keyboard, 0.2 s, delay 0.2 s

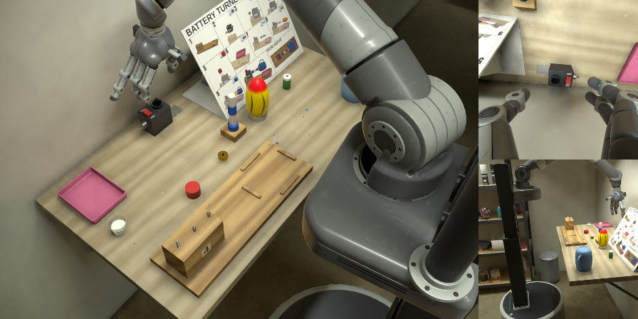R -257 865 1015, -14 98 11, -60 0 -80, 105, tips 0 -66 176, 30 63 178, 0 63 178, -30 124 158. Base. Camera 1056, -2 77 64, 100 3 0

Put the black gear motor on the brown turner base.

> a7 f19 w1
